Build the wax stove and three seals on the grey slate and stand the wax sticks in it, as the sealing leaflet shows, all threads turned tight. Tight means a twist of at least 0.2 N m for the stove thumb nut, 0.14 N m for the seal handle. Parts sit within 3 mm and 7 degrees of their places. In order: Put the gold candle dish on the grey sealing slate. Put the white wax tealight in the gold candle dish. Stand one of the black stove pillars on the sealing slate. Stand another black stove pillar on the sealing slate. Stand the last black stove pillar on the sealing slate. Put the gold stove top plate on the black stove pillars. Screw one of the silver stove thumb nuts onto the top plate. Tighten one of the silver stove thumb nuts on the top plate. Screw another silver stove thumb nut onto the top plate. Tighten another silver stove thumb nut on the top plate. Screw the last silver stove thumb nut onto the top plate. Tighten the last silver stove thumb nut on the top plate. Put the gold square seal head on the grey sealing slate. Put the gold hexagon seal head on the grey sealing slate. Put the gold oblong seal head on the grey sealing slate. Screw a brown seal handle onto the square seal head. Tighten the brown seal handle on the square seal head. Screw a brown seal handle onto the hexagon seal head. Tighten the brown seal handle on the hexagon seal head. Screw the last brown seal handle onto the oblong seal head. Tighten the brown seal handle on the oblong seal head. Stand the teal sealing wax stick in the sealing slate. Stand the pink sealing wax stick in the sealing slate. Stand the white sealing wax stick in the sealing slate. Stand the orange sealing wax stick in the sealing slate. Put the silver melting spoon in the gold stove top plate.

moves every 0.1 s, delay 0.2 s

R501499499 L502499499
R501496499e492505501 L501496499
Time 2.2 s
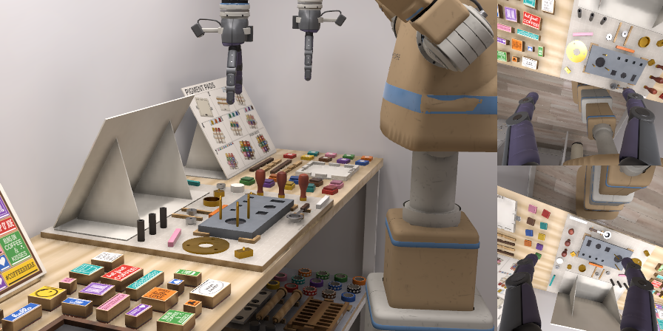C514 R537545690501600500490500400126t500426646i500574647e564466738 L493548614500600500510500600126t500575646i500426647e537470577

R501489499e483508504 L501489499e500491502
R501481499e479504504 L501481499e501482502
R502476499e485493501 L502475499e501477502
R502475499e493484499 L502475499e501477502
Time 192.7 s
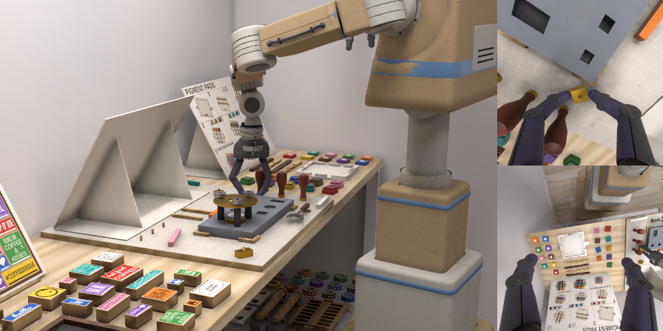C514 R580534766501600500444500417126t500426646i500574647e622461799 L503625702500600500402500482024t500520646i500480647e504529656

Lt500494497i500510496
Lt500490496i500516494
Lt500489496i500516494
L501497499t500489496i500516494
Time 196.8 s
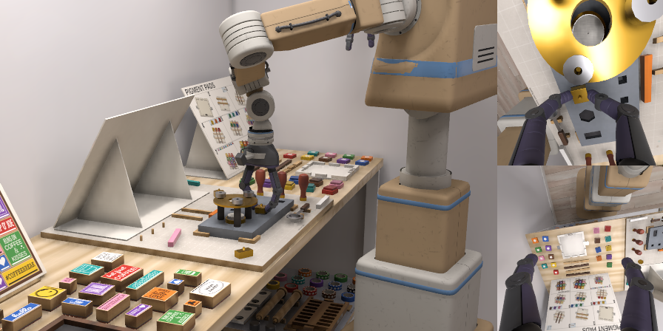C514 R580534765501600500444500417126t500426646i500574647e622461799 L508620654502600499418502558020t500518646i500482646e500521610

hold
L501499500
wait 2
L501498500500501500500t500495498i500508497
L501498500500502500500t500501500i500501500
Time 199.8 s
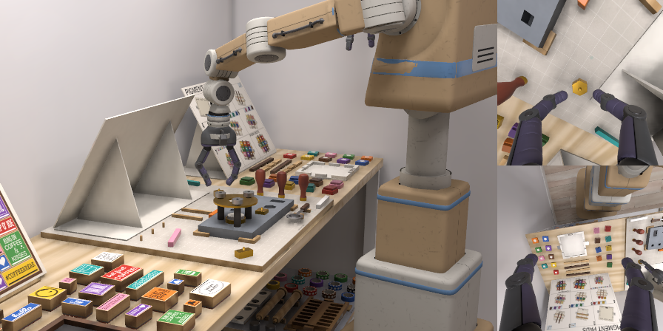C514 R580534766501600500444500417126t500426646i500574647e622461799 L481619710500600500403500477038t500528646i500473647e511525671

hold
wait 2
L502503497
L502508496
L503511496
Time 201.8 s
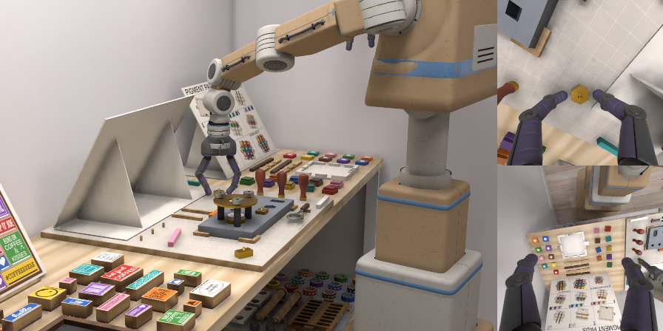C514 R580534766501600500444500417126t500426646i500574647e622461799 L481625710500600500403500477037t500527646i500473647e517530676

Lt500496500i500505500
Lt500496500i500505500
Lt500496500i500505500
Lt500496501i500500499
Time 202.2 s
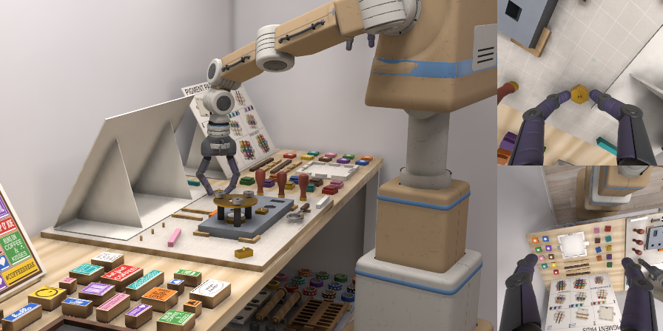C514 R580534766501600500444500417126t500426646i500574647e622461799 L481625710500600500403500477024t500521646i500480647e517530676

Lt500498499i500505498
Lt500494498i500512496
Lt500491496i500518494
L503496496t500490496
L503490496t500489496
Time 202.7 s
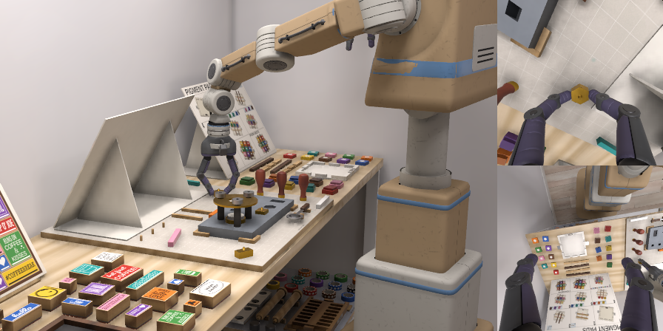C514 R580534766501600500444500417126t500426646i500574647e622461799 L481625710500600500403500477022t500520646i500481646e517530676

L507486492500502500500
L512485485500505500500
L516485479500508500500
L523486471500512499500
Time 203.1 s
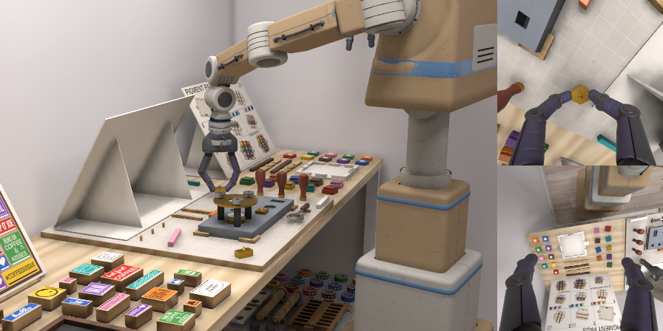C514 R580534766501600500444500417126t500426646i500574647e622461799 L484621706499600500402499482022t500520646i500482646e508527666

L530486462500516499500e479490451
L536487454500519499500
L540487449500522499500
L540488449500522498500e492487455
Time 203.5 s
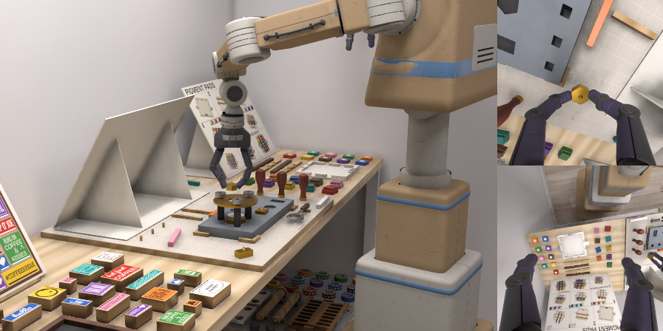C514 R580534766501600500444500417126t500426646i500574647e622461799 L496616690498600501400498505022t500520646i500482646e499523645

L540489451499521498500e495486461
L536492457499518498500
L528497466499515498500
L519503477499510499500
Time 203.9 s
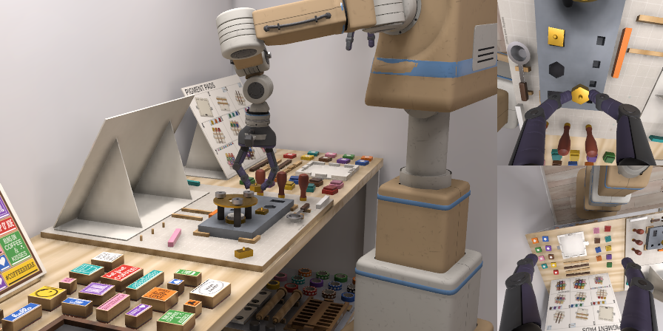C514 R580534766501600500444500417126t500426646i500574647e622461799 L509612673499600501404499529022t500520646i500482646e497519627

L510509488499505499500
L505511495
L502509499
L501506500
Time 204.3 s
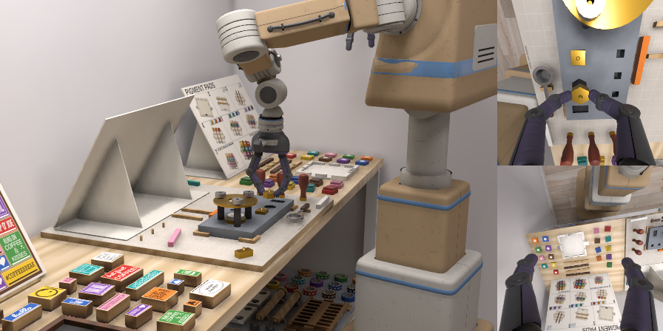C514 R580534766501600500444500417126t500426646i500574647e622461799 L514615667500600500408500538022t500520646i500482646e497521623

hold
hold
hold
L502499500502500500500
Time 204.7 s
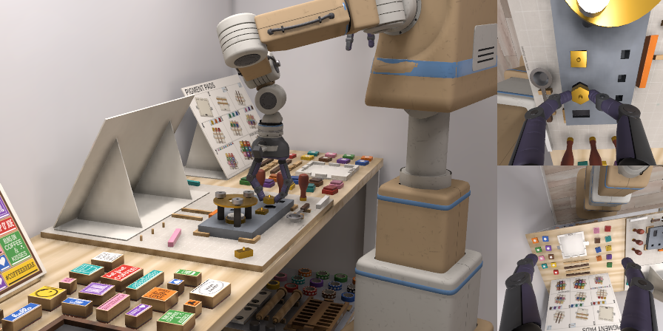C514 R580534766501600500444500417126t500426646i500574647e622461799 L514617667500600500408500538022t500520646i500482646e498522623

L502501500503500499500
L502502500
L501503500
L501503500
L501503500
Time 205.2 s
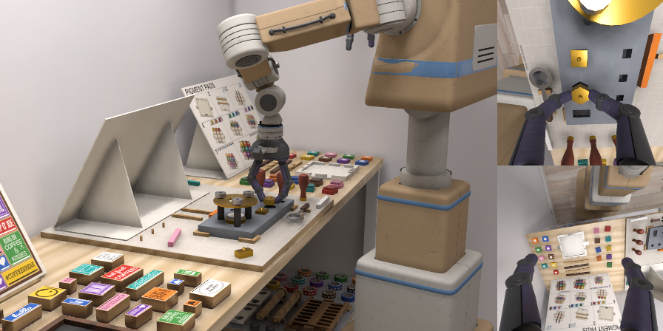C514 R580534765501600500444500417126t500426646i500574647e622461799 L514619667501600503408500538022t500520646i500482646e498523621

L501503500
L501502499
hold
L501499500
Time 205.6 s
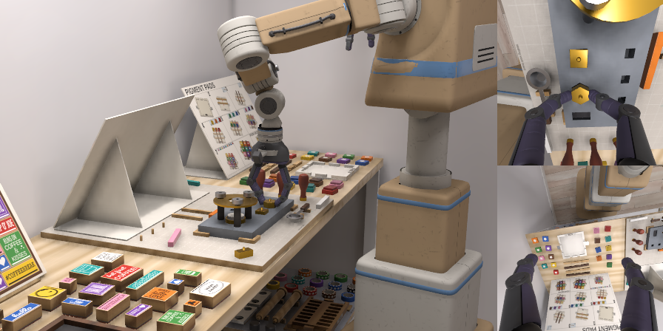C514 R580534766501600500444500417126t500426646i500574647e622461799 L514620667502600503408500538022t500520646i500482646e498524621

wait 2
L501499500501501500500t500494498i500508498
L501499500501502500500t500501500i500501500
L502498500t500502500i500498500
L502497500t500504500i500496500
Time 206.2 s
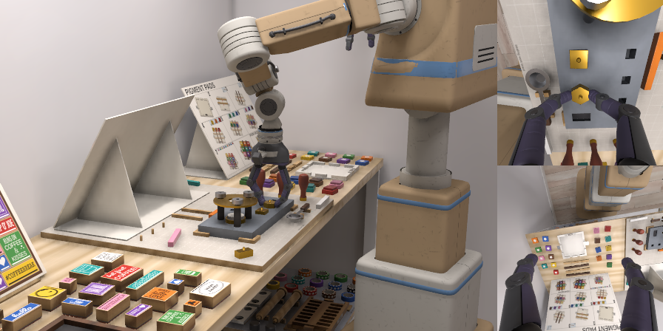C514 R580534766501600500444500417126t500426646i500574647e622461799 L514620667502600504408500539022t500520646i500481646e498524620

L501491500t500503500i500496500
L501483499500498500500i500496500
L501477498500497500500
L502475495500495500500i500498500
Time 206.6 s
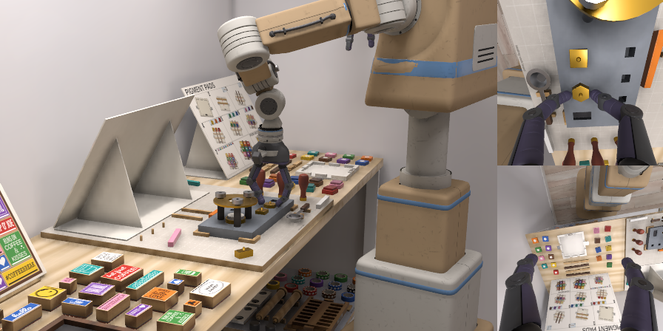C514 R580534766501600500444500417126t500426646i500574647e622461799 L514617667501600504408500539031t500525646i500477647e498522620

L503477485500486498500t500501500
L504482473500474496500
L507490459500462494500
L508498450500454493500e521492445
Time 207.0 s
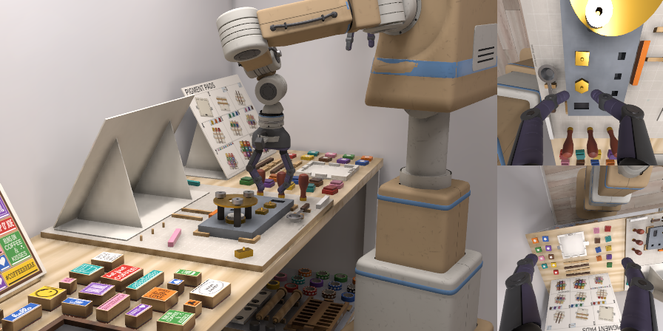C514 R580534766501600500444500417126t500426646i500574647e622461799 L514609663502600505403501525033t500525646i500475647e499517611

L508502446499449492500
L507503446498449491500
L503503446497448491500
L497503449497449491500
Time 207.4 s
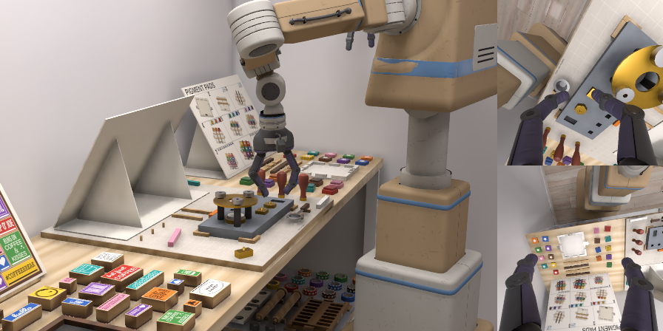C514 R580534765501600500444500417126t500426646i500574647e622461799 L517609643509599508409511460034t500526646i500475647e509514587

L490503450496449490500
L484503452495450489500
L477503454494450489500
L473503456493451489500
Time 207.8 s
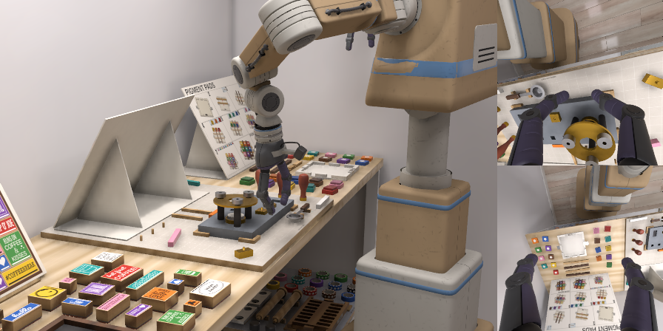C514 R580534765501600500444500417126t500426646i500574647e622461799 L513611619517598512470517406034t500526646i500475647e522509573

L472503459492454489500
L474504464493459490500
L480505473494469493500
L486507480495477495500
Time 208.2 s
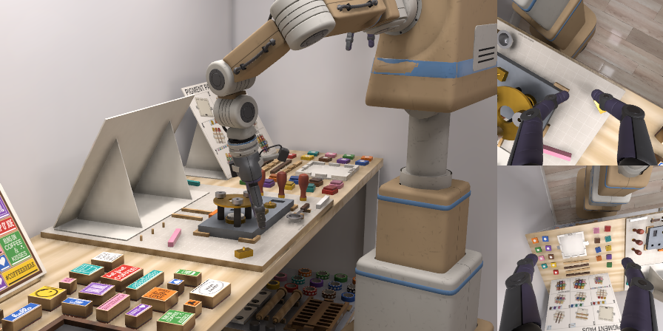C514 R580534765501600500444500417126t500426646i500574647e622461799 L502613602523596516536507407034t500526646i500475647e523509573

L493510488496488497500
L498513495498495499500
L500511499
L502507500
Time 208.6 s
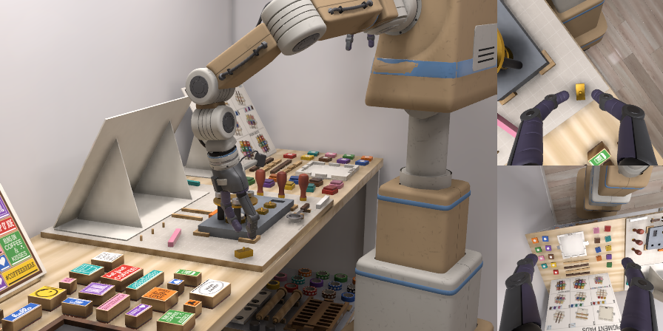C514 R580534765501600500444500417126t500426646i500574647e622461799 L497617597525595517556500417034t500526646i500475647e519512576

hold
hold
L501499500
hold
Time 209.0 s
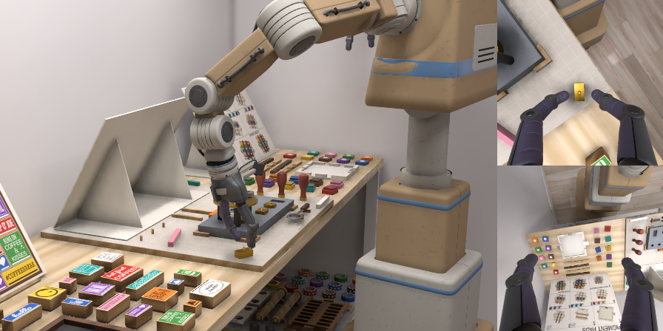C514 R580534765501600500444500417126t500426646i500574647e622461799 L498619597525595517556500417034t500526646i500475647e519513577

hold
hold
L501502501
L501507501
L502510502500499500500
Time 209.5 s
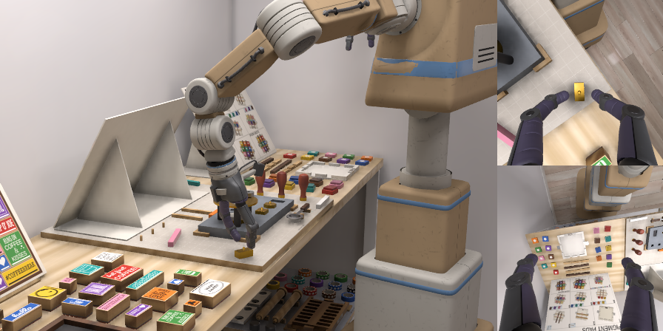C514 R580534765501600500444500417126t500426646i500574647e622461799 L497620597525595517556500417034t500526646i500475647e518513577

L502510502
L502507501
L501504501
hold
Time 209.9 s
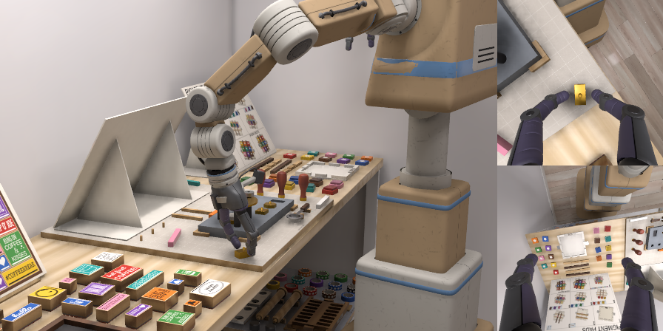C514 R580534765501600500444500417126t500426646i500574647e622461799 L497625597525595517556500417034t500526646i500475647e517516579

hold
L501499500
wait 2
Lt500495500i500505500
hold
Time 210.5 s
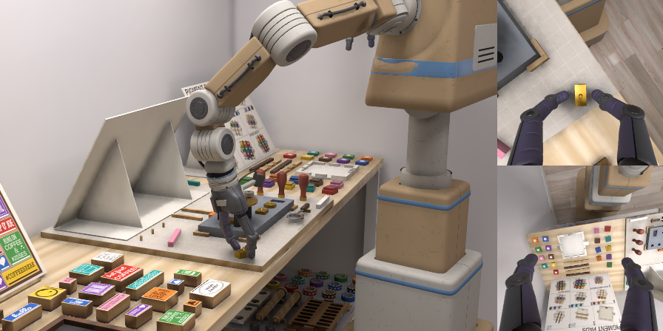C514 R580534765501600500444500417126t500426646i500574647e622461799 L497625597525595517556500417034t500526646i500475647e517516579

Lt500495500i500505500
Lt500495500i500505500
Lt500495500i500505500
Lt500495500i500505500
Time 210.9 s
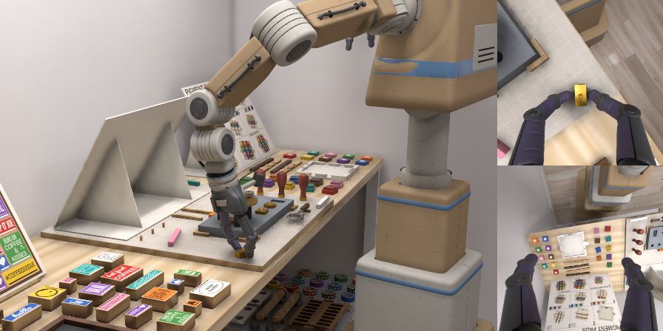C514 R580534765501600500444500417126t500426646i500574647e622461799 L497625597525595517556500417022t500520646i500481647e517516579

Lt500495500i500505500
Lt500501500i500505500
Lt500497499i500505498
Lt500493497i500510496
Lt500488495i500515493
L502498500t500488495
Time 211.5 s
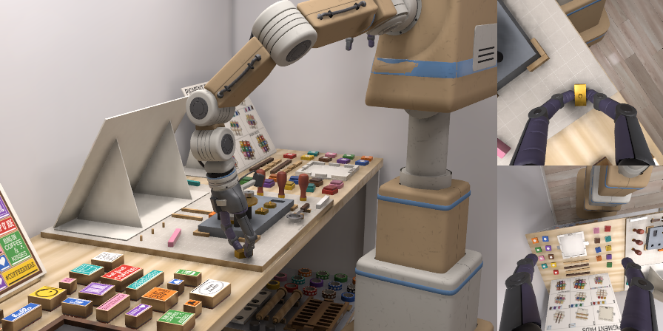C514 R580534765501600500444500417126t500426646i500574647e622461799 L497625597525595517556500417014t500516646i500486647e517516579

L502497500i500516493
L502492501
L503488503500501500500
L509486511500504501500
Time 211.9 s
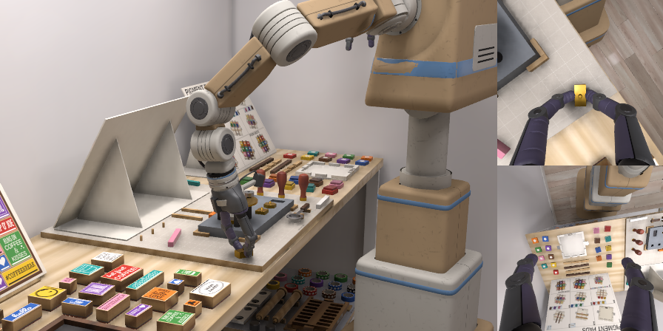C514 R580534765501600500444500417126t500426646i500574647e622461799 L498625597525595517556500417013t500515646i500486646e517515579

L516485523500508501500
L525486537499513501500
L531489547499518502500
L533491553500520502500e486502513
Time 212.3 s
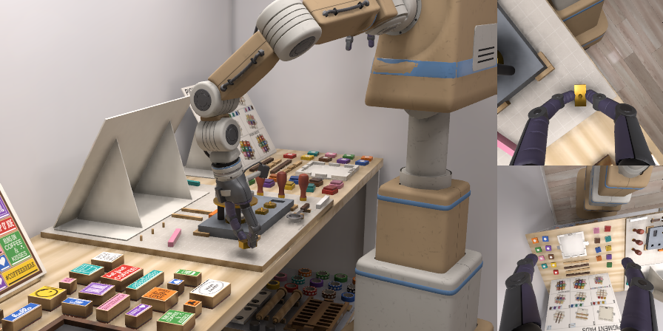C514 R580534765501600500444500417126t500426646i500574647e622461799 L502620603525596514550500413013t500515646i500486646e519513577

L533491556500521501500
L527490557500521500500
L523491561500522499500
L514491562500521499500
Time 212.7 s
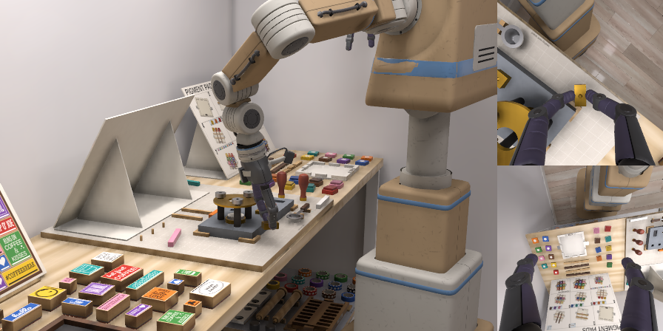C514 R580534765501600500444500417126t500426646i500574647e622461799 L515617625525597506523500403013t500515646i500486646e512515585

L509491564500521499500
L503491565500521499500e473507573
L499492563500520499500e480502575
L498493559500518498500e487495574
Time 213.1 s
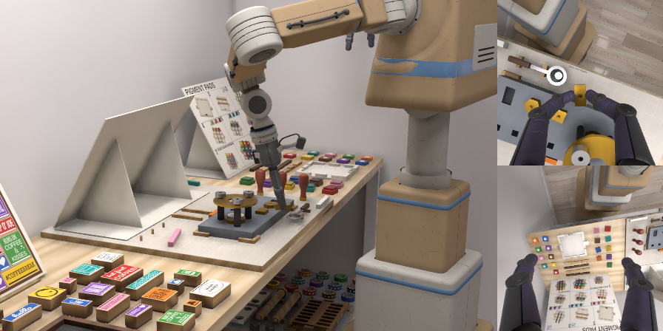C514 R580534765501600500444500417126t500426646i500574647e622461799 L520614650527596498492500400013t500515646i500486646e499520610

L498495554500517498500e494493569
L497498541500513499500e500495553
L499503529501509499500
L500508514501505500500
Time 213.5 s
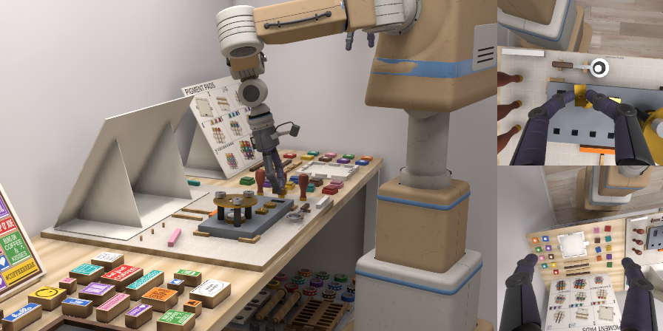C514 R580534766501600500444500417126t500426646i500574647e622461799 L519612676528595490466500406013t500515646i500486646e497518637

L500511505
L500510500
L501506500
L501503500500500500500
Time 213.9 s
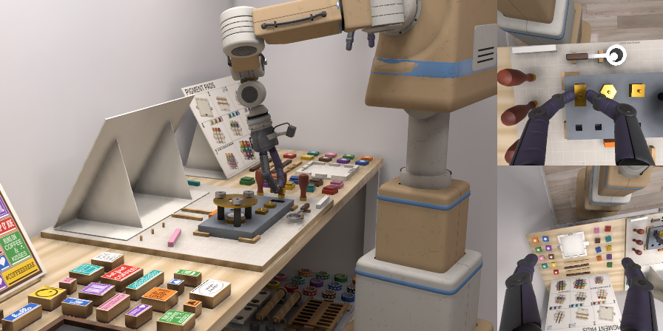C514 R580534766501600500444500417126t500426646i500574647e622461799 L518616679528595489461500408013t500515646i500486646e498520643

hold
hold
L501498499
hold
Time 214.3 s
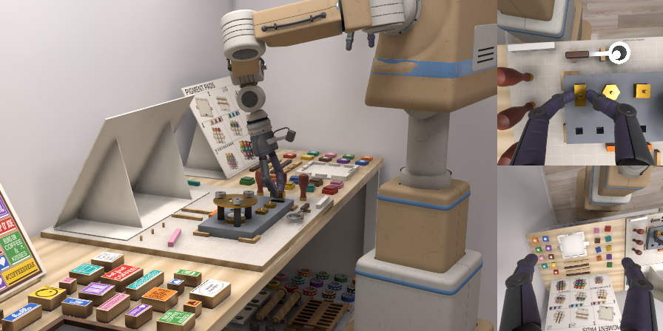C514 R580534766501600500444500417126t500426646i500574647e622461799 L518617680528595489461500408013t500515646i500486646e498521643

hold
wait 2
L501500499502499501500
L502501499503499503500
L502503499503499502500
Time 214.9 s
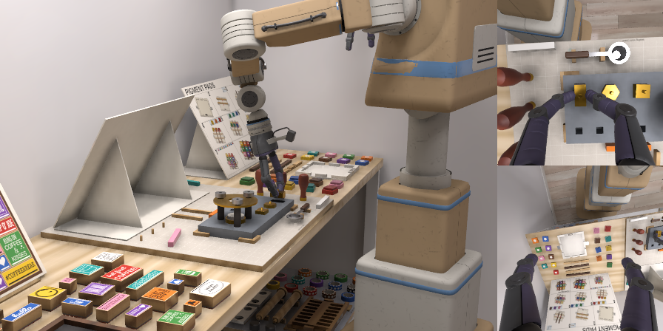C514 R580534766501600500444500417126t500426646i500574647e622461799 L518617680527596490462501408013t500515646i500486646e498521642

L501503500
L501503500
L501503500
L501503499
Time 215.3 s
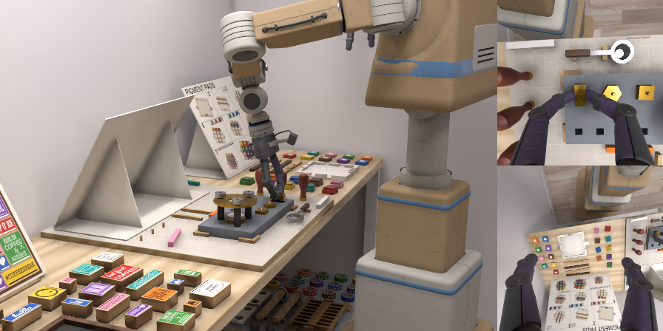C514 R580534766501600500444500417126t500426646i500574647e622461799 L519619680526596492463503407013t500515646i500486646e498522641

L501502499
hold
hold
L501500500500501500500t500495498i500508497
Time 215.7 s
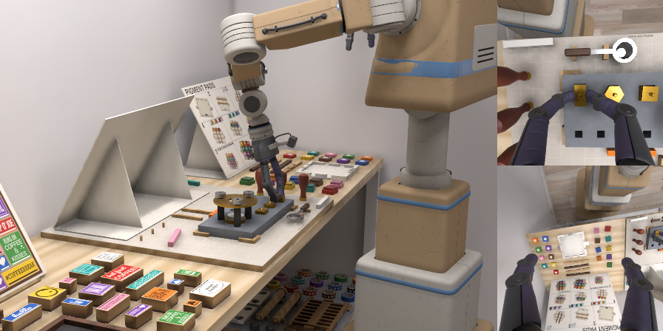C514 R580534766501600500444500417126t500426646i500574647e622461799 L519620680526596492463503407013t500515645i500486646e498523641

L501500500500502500500t500501500i500501500
L501499500501502500500t500502500i500498500
L501497499t500504500i500496500
L501491499500499500500t500511500i500489499
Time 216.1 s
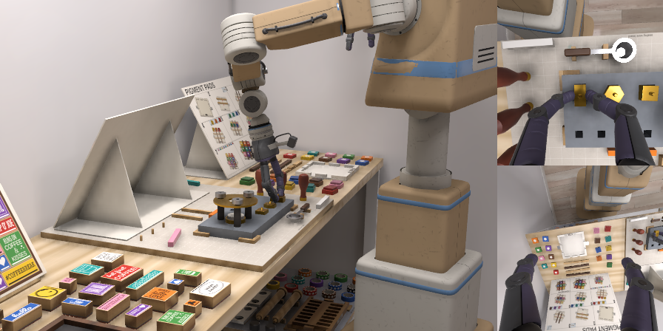C514 R580534766501600500444500417126t500426646i500574647e622461799 L519620680526596492461503408015t500516645i500484647e498523641

L501485500t500511501i500488500
L503480502500499501500t500507500i500492500
L507478506500499503500
L518476518502500507500
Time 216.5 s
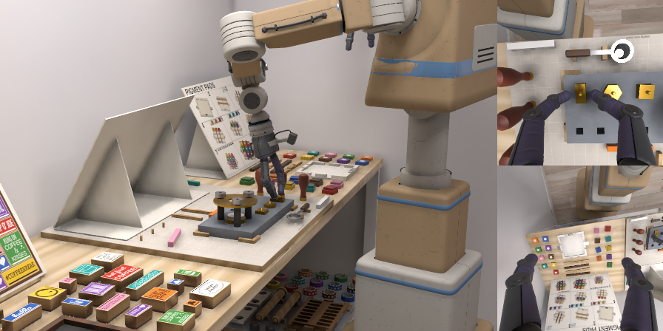C514 R580534766501600500444500417126t500426646i500574647e622461799 L519617680526596492462503408035t500526646i500475646e497520640

L528475529503500511500e503485529
L533476536504500512500e508480545
L533479536504500512500e514478553
L529486529503501511500e517480549
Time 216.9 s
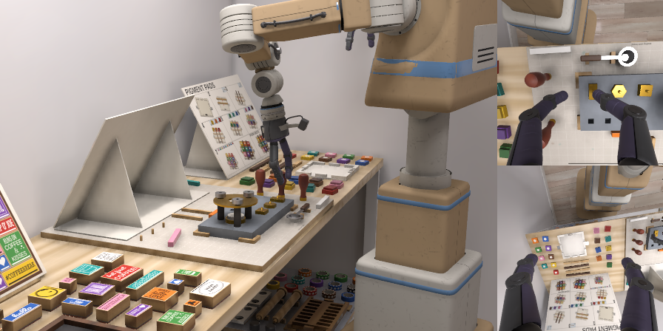C514 R580534766501600500444500417126t500426646i500574647e622461799 L528606690512599497462501407037t500527645i500473646e499514650

L521494520502500508500e516490537
L511503511502500504500e510499520
L505509504e505508508
L501510500e502508502
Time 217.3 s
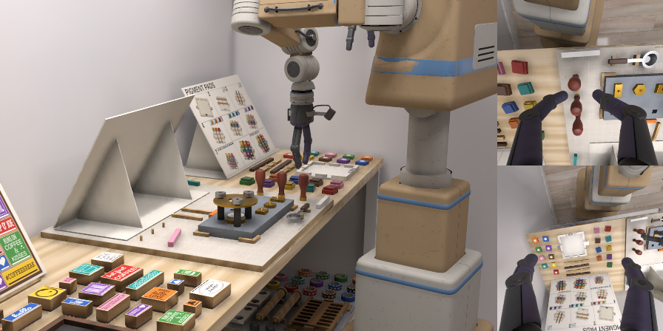C514 R581534766501600500444500417126t500426646i500574647e622461799 L536603700501600499462500408037t500527645i500473646e505509666

L501507499500500500500e501506501
L500504499
hold
hold
